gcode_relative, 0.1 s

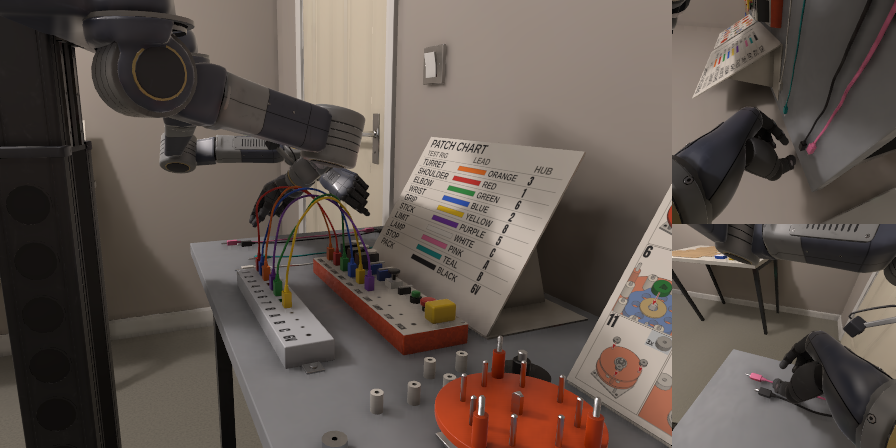R 227 298 56, -58 -9 -81, -15 99 0, 8, tips 15 31 124, 16 64 125, 7 43 74, -10 40 66, -21 39 60. L 503 343 59, 73 12 -67, -16 99 0, 9, tips 15 -30 124, 16 -63 125, 6 -44 75, -10 -40 66, -21 -39 59. Base. Camera 190 -902 316, 19 96 -22, 98 -19 0

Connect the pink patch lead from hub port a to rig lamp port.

T1 G91 G1 X-6.4 Y-0.7 Z-3.6 A0.0 B0.5 C0.0 S7.4
T2 G91 G1 X0.2 Y1.1 Z-3.8 A0.3 B-1.0 C0.0 S8.8
